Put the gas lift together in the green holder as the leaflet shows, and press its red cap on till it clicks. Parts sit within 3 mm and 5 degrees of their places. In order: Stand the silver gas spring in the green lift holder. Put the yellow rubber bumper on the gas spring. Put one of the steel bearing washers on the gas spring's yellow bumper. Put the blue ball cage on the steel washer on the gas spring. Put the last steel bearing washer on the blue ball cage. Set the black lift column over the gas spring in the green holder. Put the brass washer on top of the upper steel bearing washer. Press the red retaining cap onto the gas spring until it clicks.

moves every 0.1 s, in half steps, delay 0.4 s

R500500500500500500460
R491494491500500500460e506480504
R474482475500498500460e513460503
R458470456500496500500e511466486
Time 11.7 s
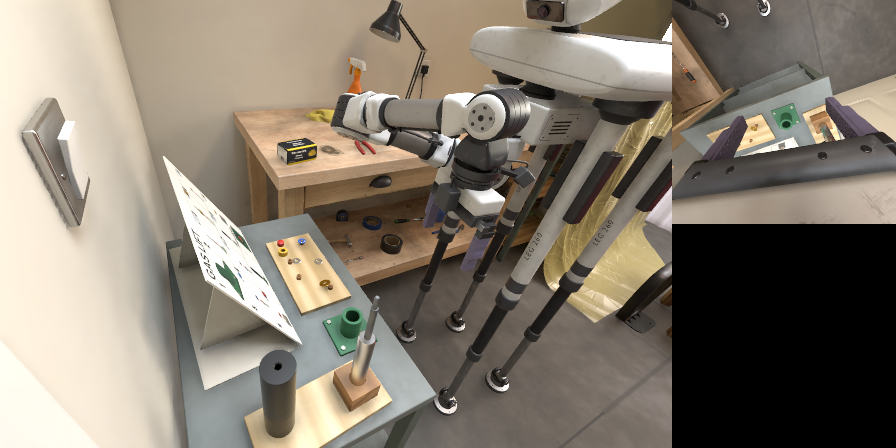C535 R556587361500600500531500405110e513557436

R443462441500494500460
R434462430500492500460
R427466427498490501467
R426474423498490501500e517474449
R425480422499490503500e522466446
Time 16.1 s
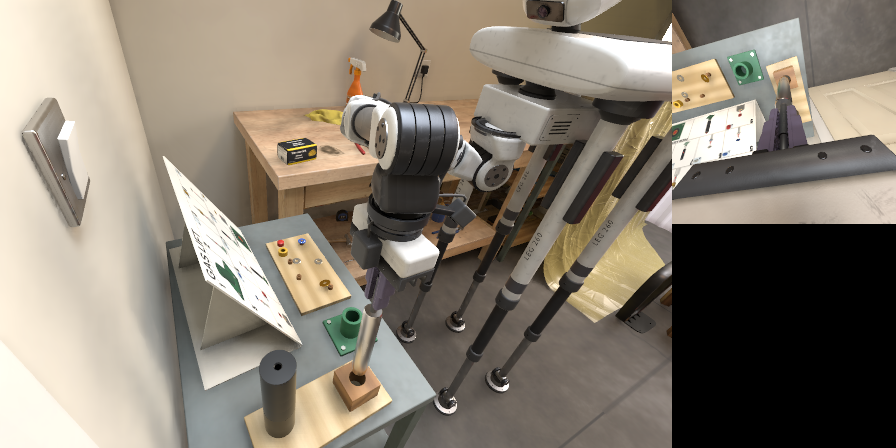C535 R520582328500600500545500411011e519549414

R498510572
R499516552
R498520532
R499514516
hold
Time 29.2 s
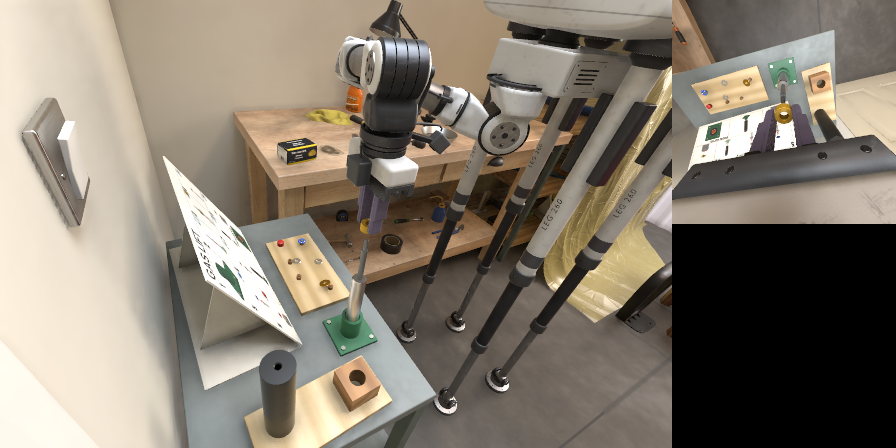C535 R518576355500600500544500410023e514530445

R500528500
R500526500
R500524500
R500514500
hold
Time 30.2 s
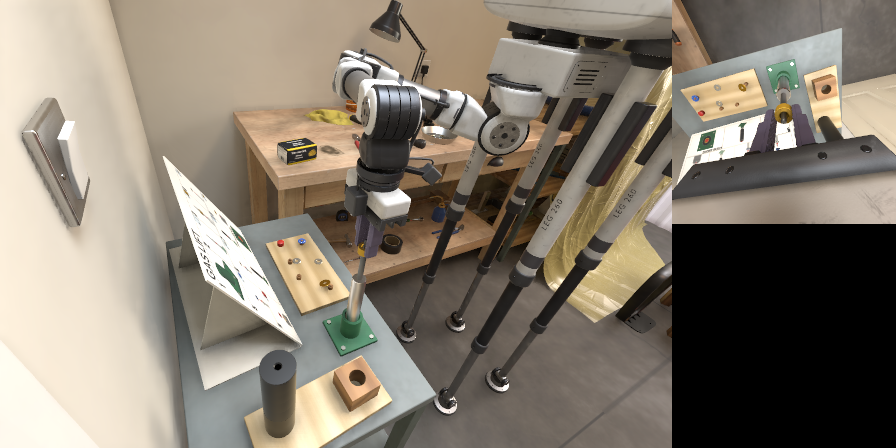C535 R519588356500600500544500410023e513536446

R499558498
R500550500
R500538500500500500515
R500522500501500502510
hold
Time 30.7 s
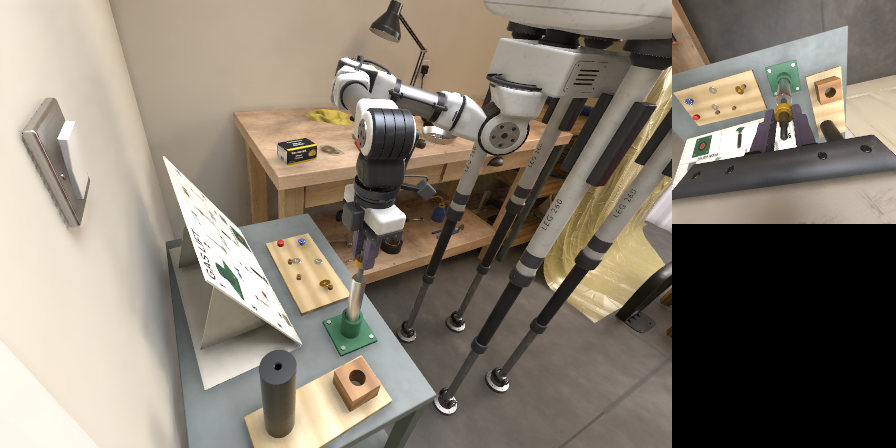C535 R519597356500600500544500410023e512540446

hold
hold
hold
hold
hold
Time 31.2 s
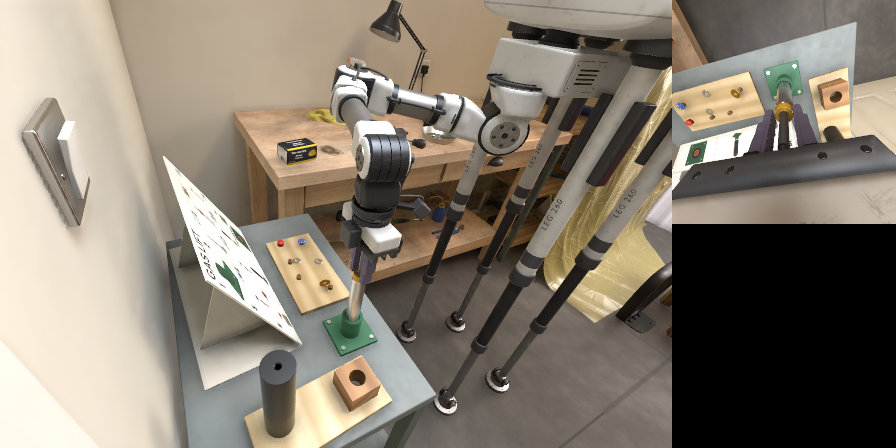C535 R519604356500600500544500410038e511544446

R500470500
R502436499
R500410500
R499402503500500500505
R491408518
R484424539
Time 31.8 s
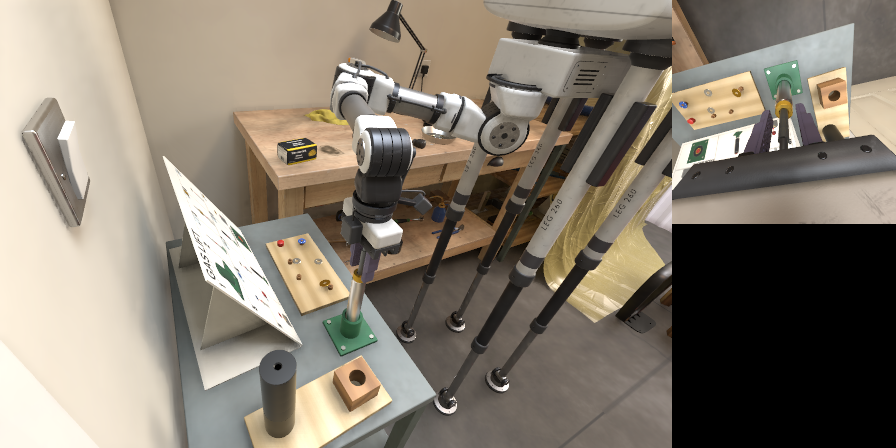C535 R519600356500600500544500410033e512543446

R473456567
R468488588499500498505
R464514597499500498497
R461526596
R464540592
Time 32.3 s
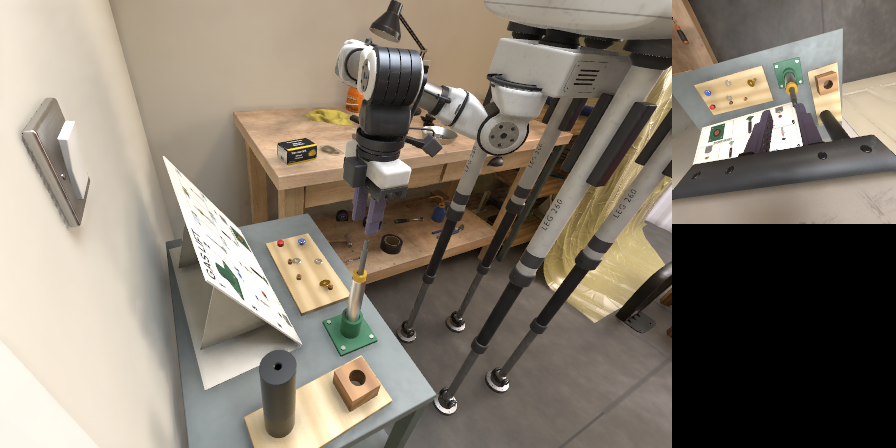C535 R516577361499600500544500410038e514532449

R467552586
R470564578
R472574570
R477586556
R482592545
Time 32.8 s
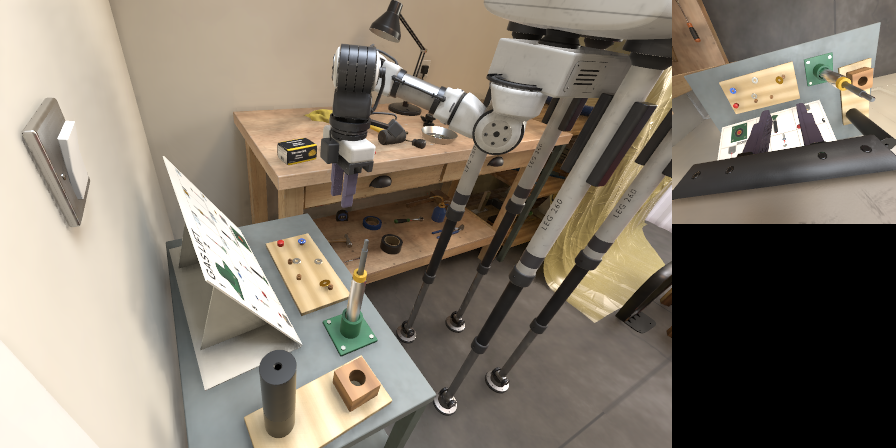C535 R507583386500600499544499410035e520537473

R486596534
R489600528
R492602520
R496600513501500502500
R497592508e504552500
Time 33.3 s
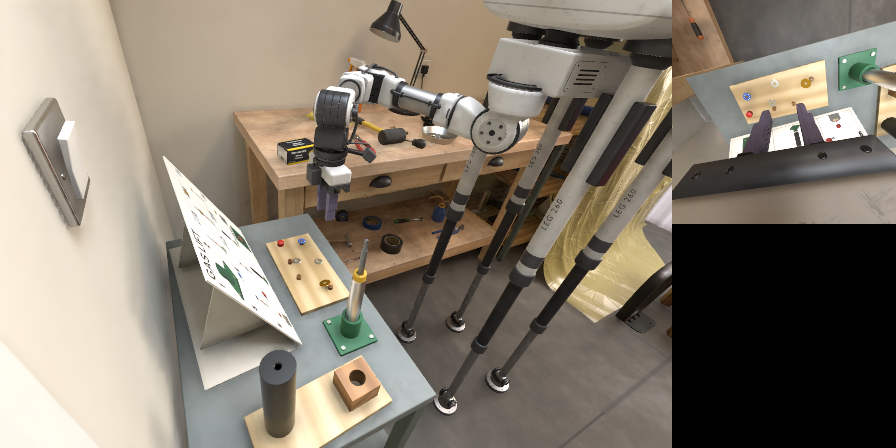C535 R500607403500600499544499410035e527552489

R499580503
R501562502
R501542502
R500522500
hold
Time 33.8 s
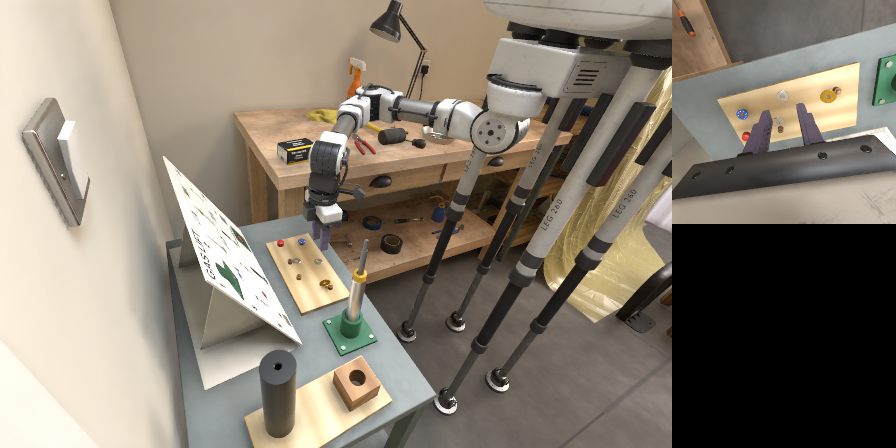C535 R499631406500600500544500410035e529563491

hold
R501500502
hold
R500500500
hold
hold
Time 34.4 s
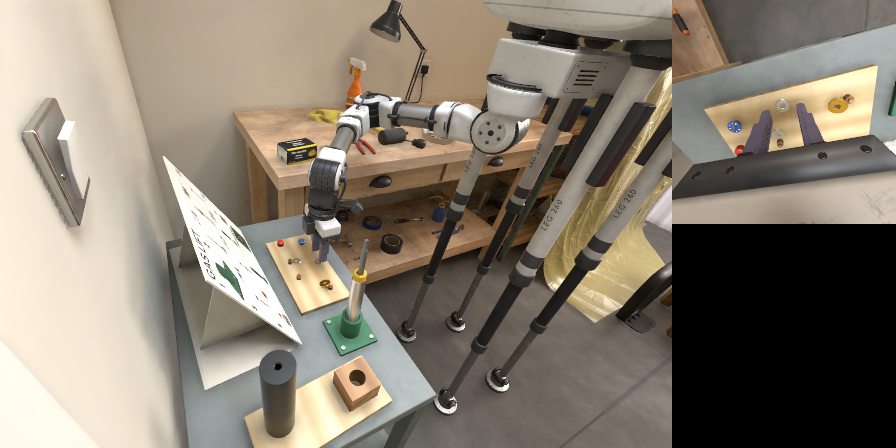C535 R499639406500600500544500410035e529568491

hold
R498514501
R496528502
R498532501
R500528500
R500516500
hold
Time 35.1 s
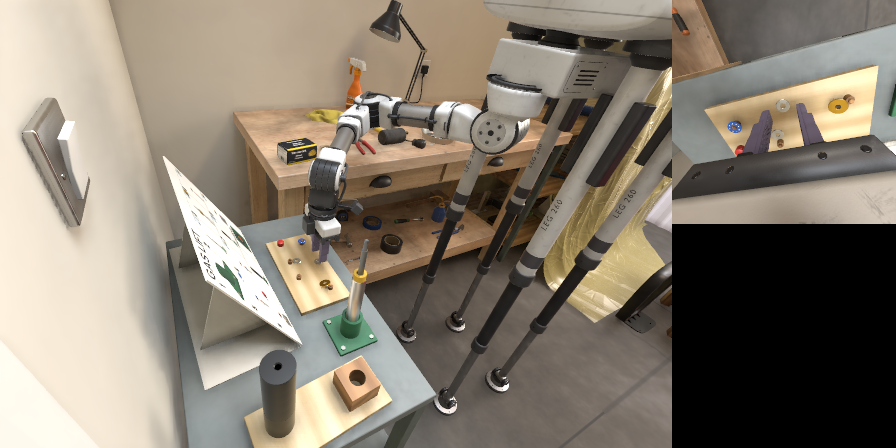C535 R499640406500600500544500410035e529568491

R498504501
R498504501500500500465
hold
hold
hold
hold
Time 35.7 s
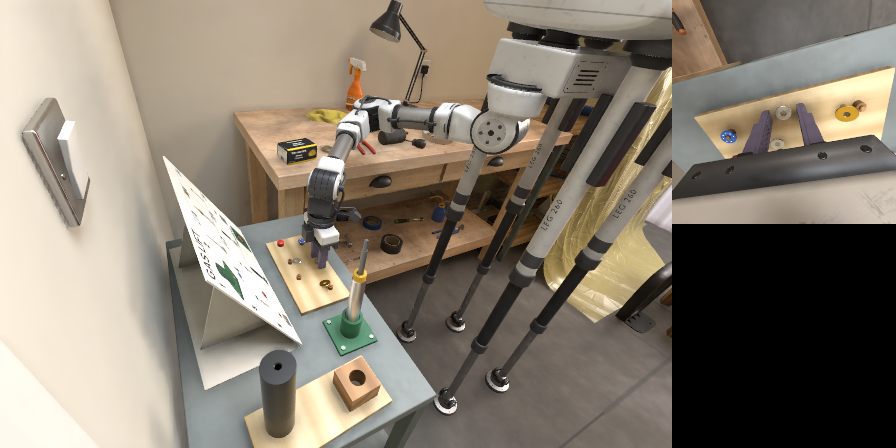C535 R499645406500600500544500410035e529571490

hold
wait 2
R500476500
R500448500
R499418498e498466505
R501404497
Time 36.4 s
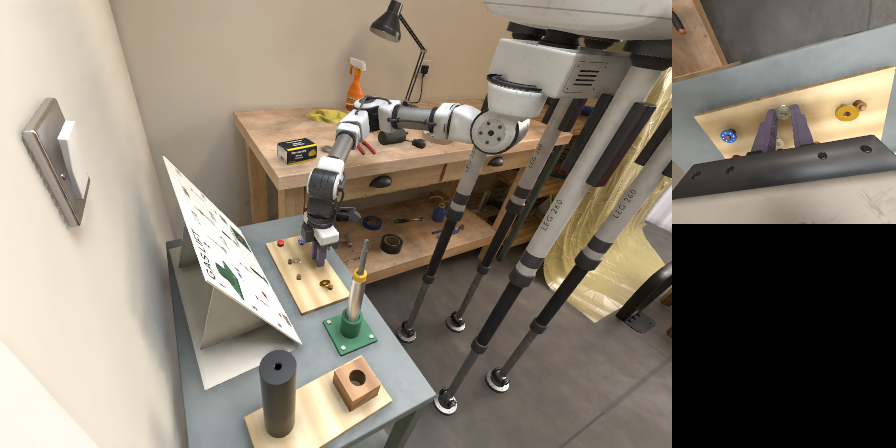C535 R499645406500600500544500410020e529571490

R501396493
R504396489
R505396484
R508398480
R511398472
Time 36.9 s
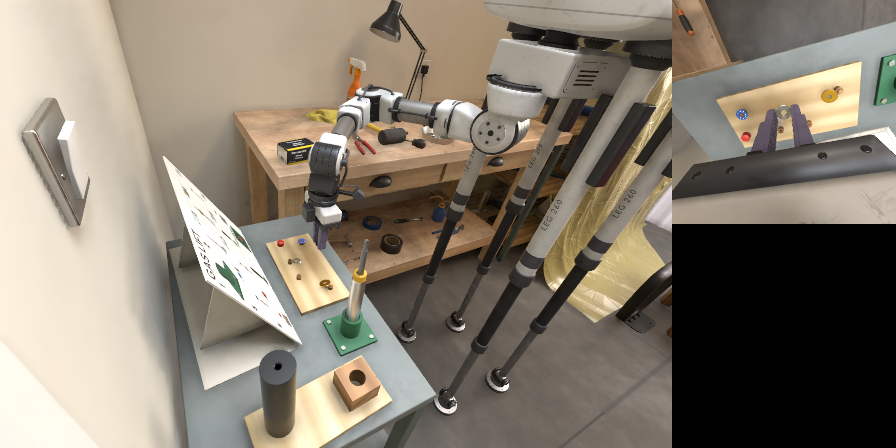C535 R499627406499600500544500410020e529564491

R513400464
R516404456
R519410448
R523420439
R527428428
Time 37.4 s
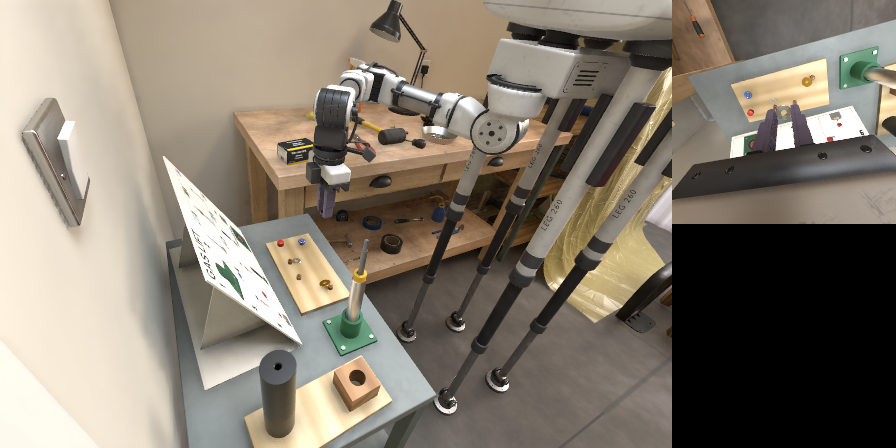C535 R501599400499600500544500410020e527549488

R531442419
R532456412
R534470407
R536482406
R533494414
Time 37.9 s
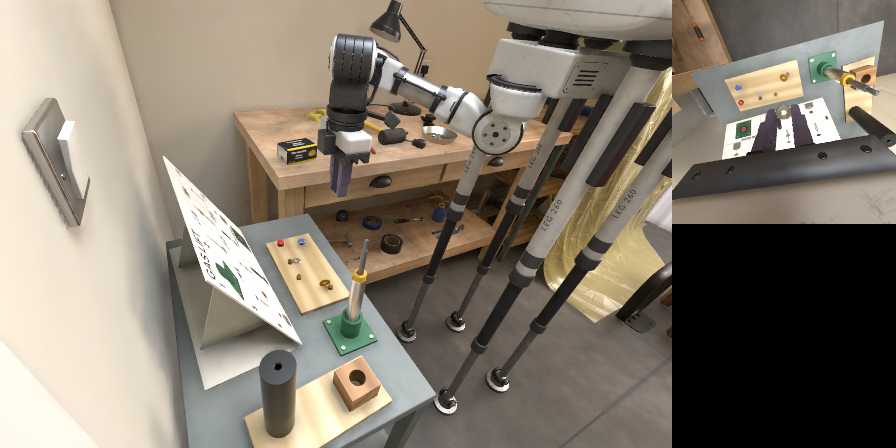C535 R507577384500600500544500410020e521535474

R528504427
R520516450
R512522471
R504516487
hold
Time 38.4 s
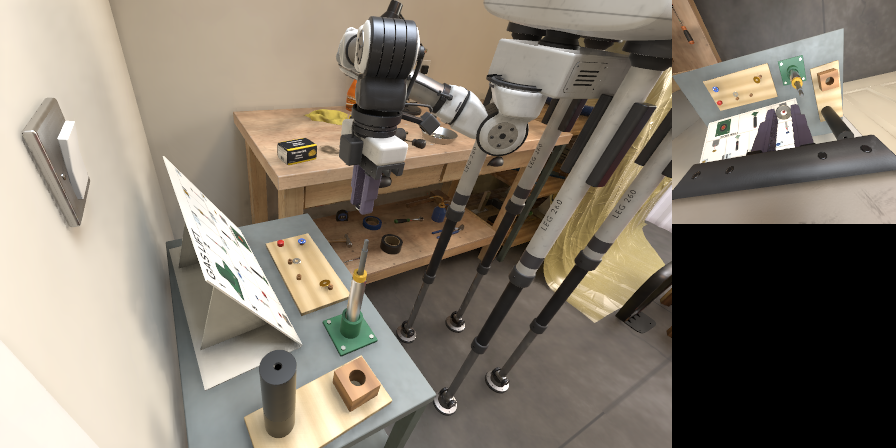C535 R516571361500600500544500410020e516528451

hold
hold
hold
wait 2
R501508502
R501518502
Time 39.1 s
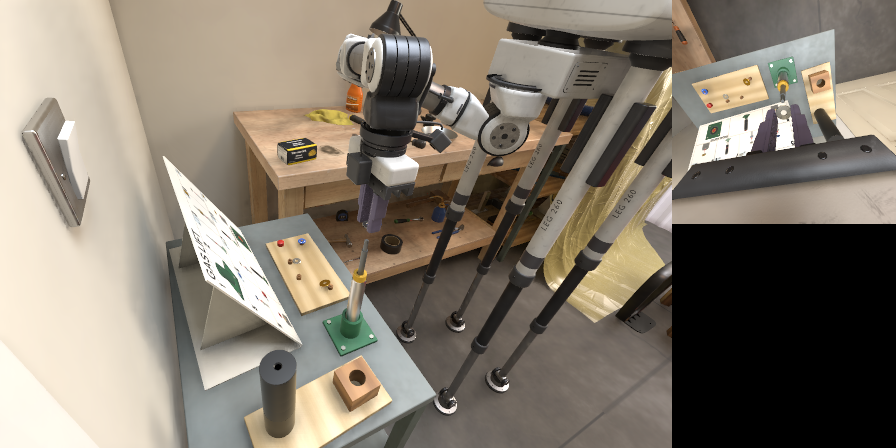C535 R518575355500600500544500410020e514529444

R501524502
R503524501
R501522502
R498522501
R498522501
R500520500
R500512500
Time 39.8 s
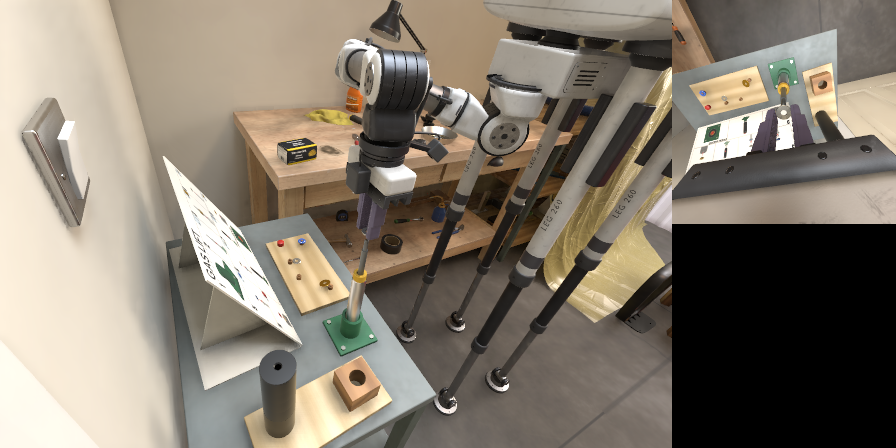C535 R518580355500600500544500410020e514532445

hold
hold
hold
R500510500
R500518500
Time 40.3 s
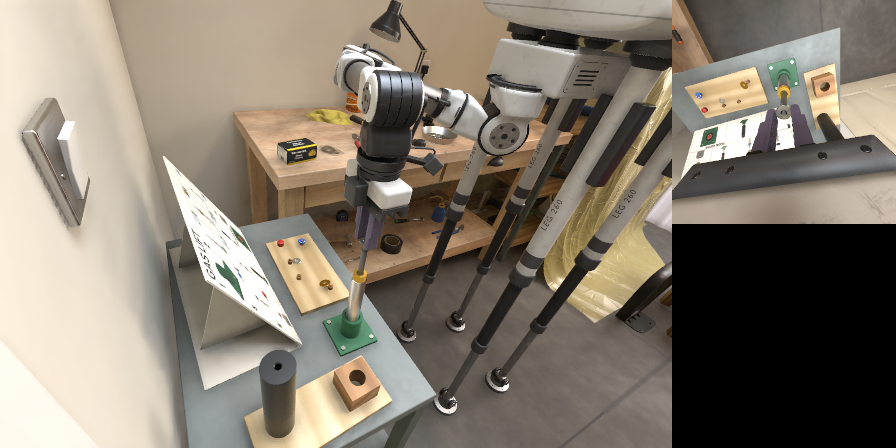C535 R518584356500600500544500410020e513534446

R500520500
R501516502500500500515
R501510502500500500510
hold
hold
hold
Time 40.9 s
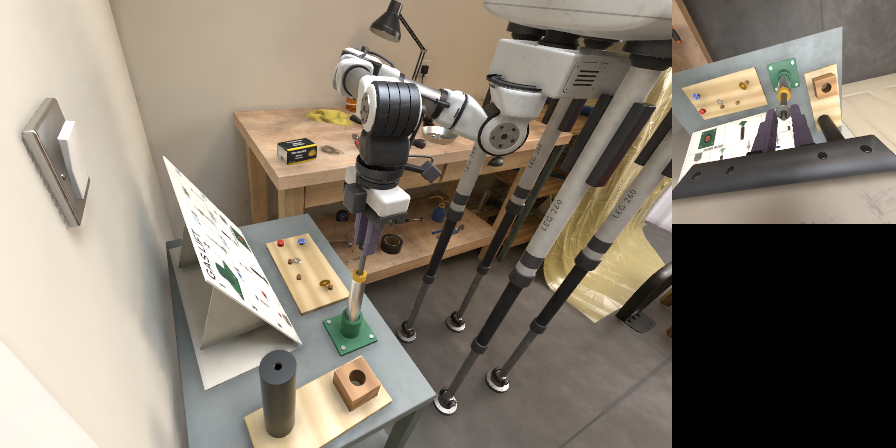C535 R518588356500600500544500410020e513536446

hold
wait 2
R499468498
R497440504500500500506
R487440531
R472458564
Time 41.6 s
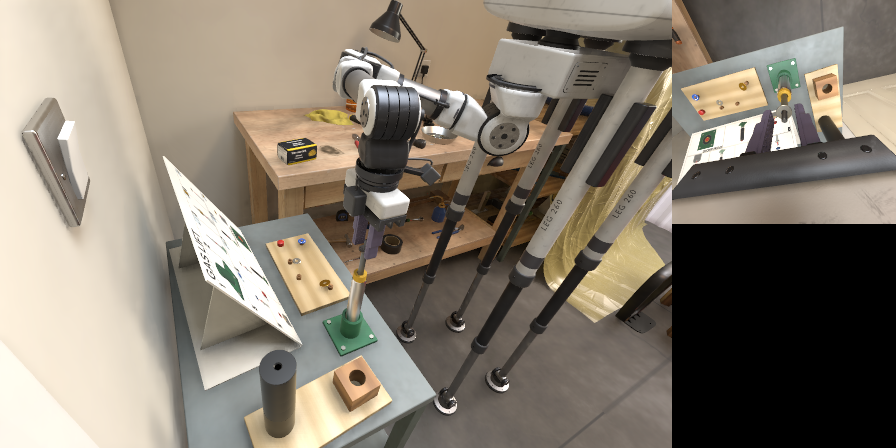C535 R518588356500600500544500410030e513536446

R460480585
R456498594
R455510597
R455516597
R456524596
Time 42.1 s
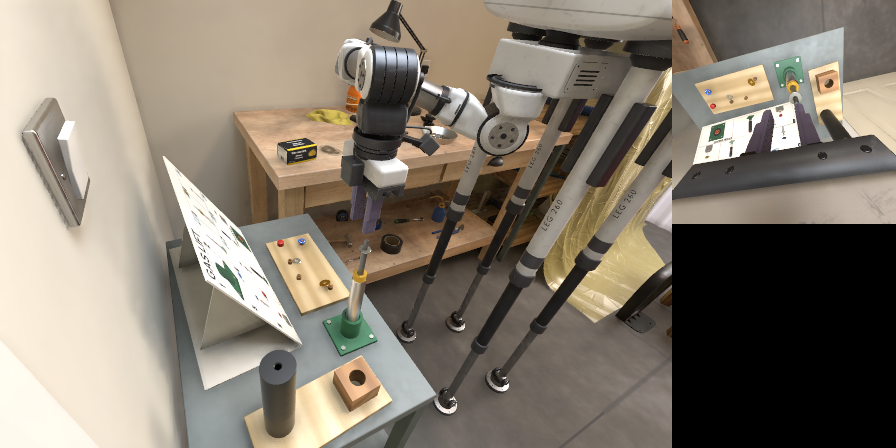C535 R514577365499600500544500410036e516532457

R456532594
R456540591
R458548586
R464558579
R465566573
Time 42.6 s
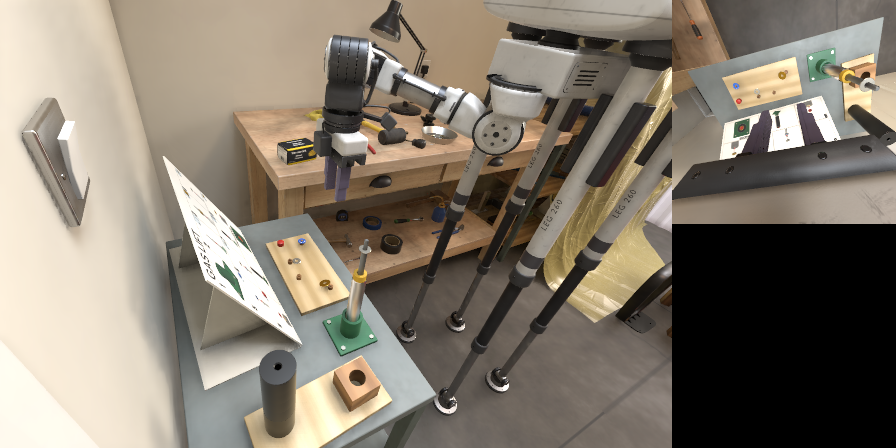C535 R503580388500600499544500410036e521536475

R471576566
R474586556
R478592545
R482596536
R487600527
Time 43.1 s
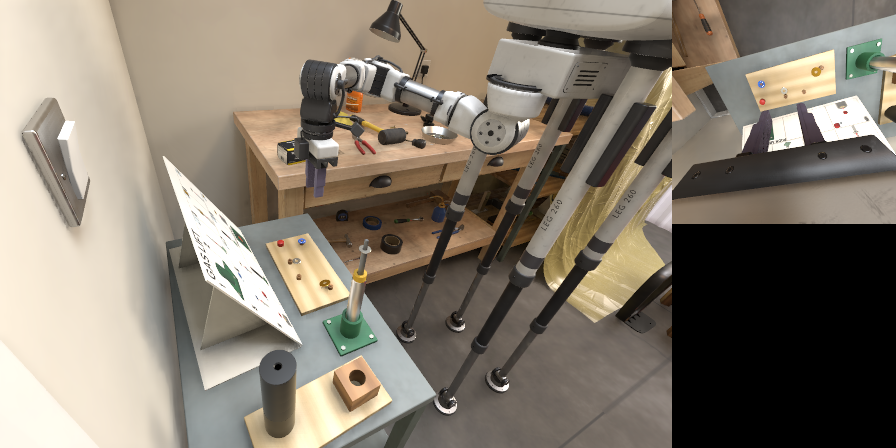C535 R493594410500600500544500410036e530546492

R490600521
R493590513
R496578506500500500500e504542498
R501560502e503536496
R502544499
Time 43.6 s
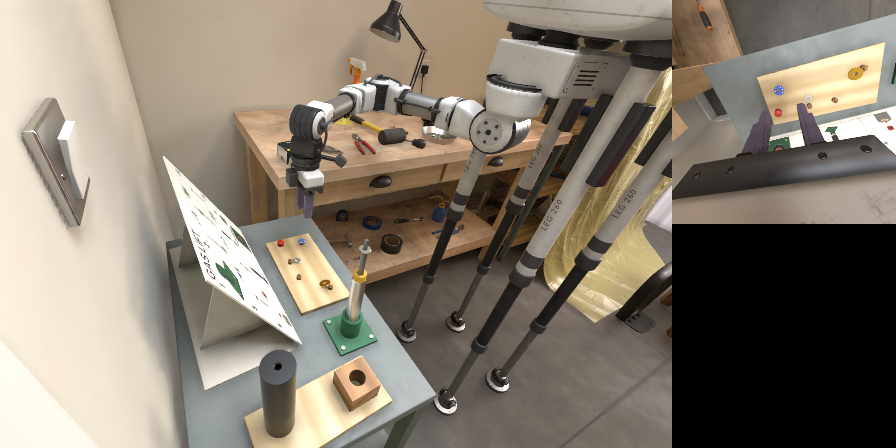C535 R487621422500600500544500410036e535562499

R500522500
R500508500
hold
hold
hold
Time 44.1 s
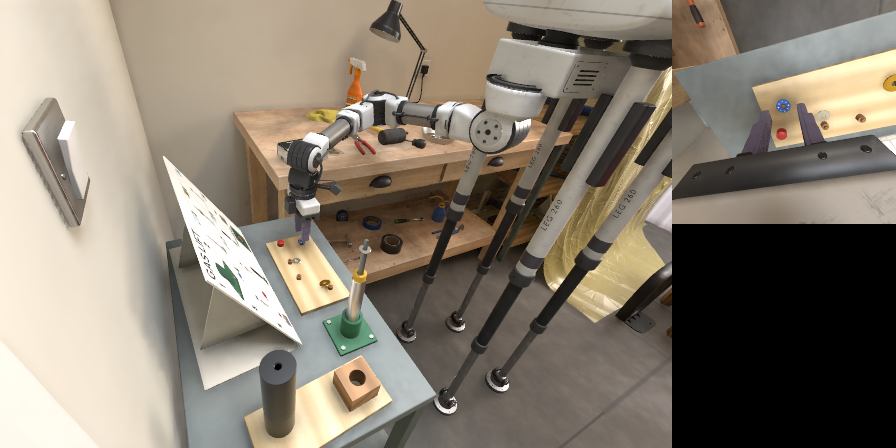C535 R487638423500600500544500410036e536569498

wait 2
R501514502
R501528502500500500464
R501522502
hold
R500500500
hold
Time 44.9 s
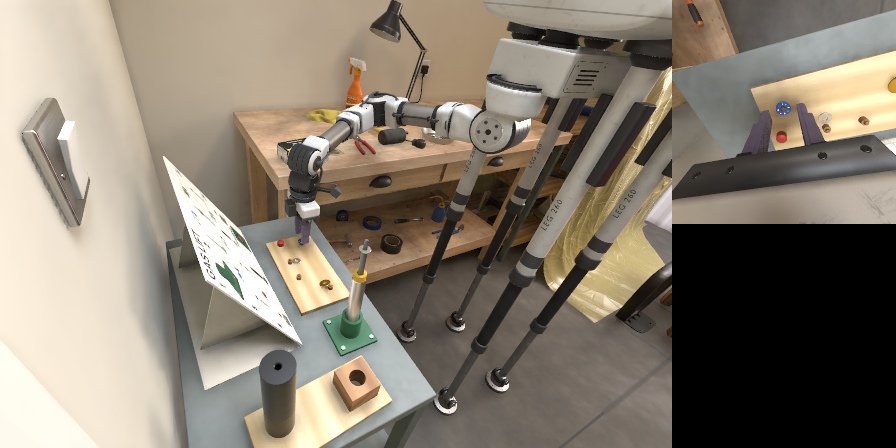C535 R487641424500600500544500410036e536571498

hold
hold
hold
R500472500
R500442500
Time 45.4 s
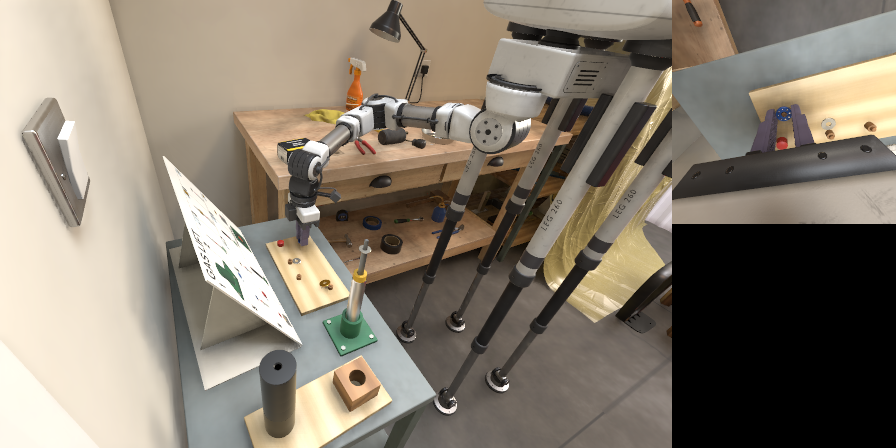C535 R487642424500600500544500410021e536571498

R501416497
R502402495e493454499
R504396489e491452496
R507396483e490452494
R511396477
R515396468
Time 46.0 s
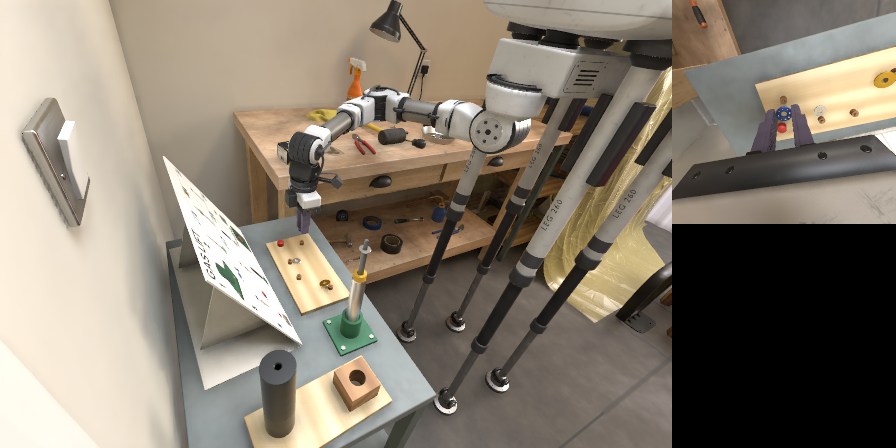C535 R487629423500600500544500410021e536565499

R520402459
R522408451
R527416442
R531424433
R534434425
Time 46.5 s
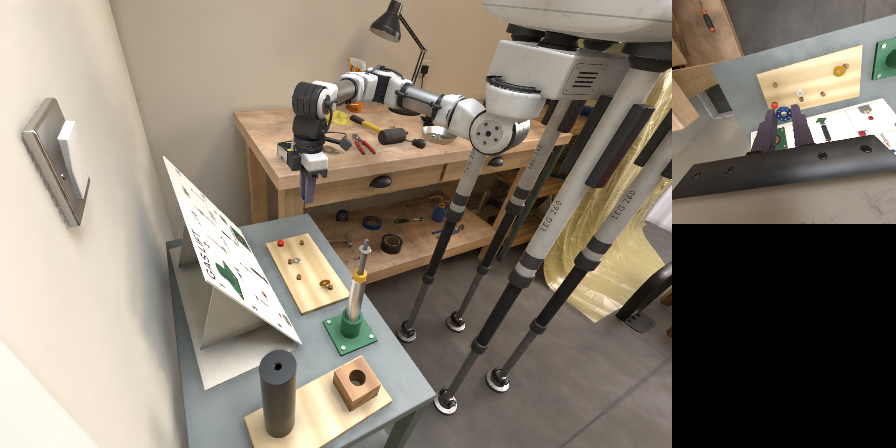C535 R490601417500600500544500410021e533552497

R537442418e477434440
R540452415e480430434
R542462410
R543472407
R543478402
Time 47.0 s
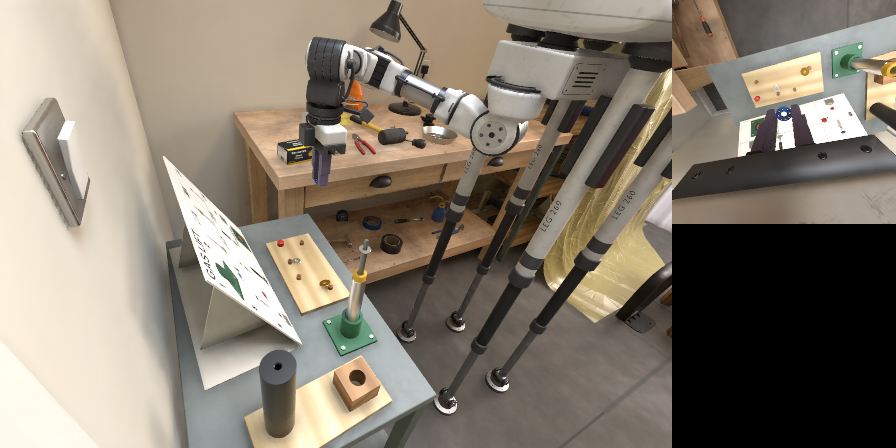C535 R498580400500600500544500410021e527539486

R544486404e471494412
R544492406
R540498415
R533504427
R524514450
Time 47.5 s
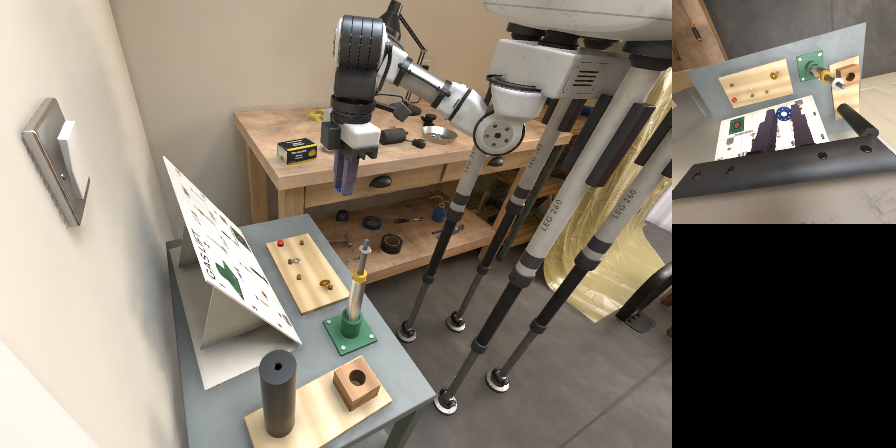C535 R510571372500600500544500410021e519526461

R513522469
R504516487
R501506497
hold
R500500500
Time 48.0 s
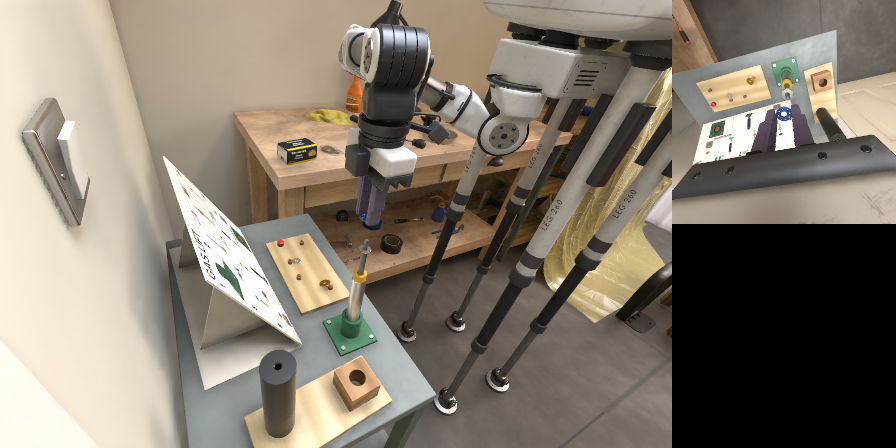C535 R518573356500600500544500410021e516526447

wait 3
R503508501
R504518503
R504522503
R505522502
R503522501
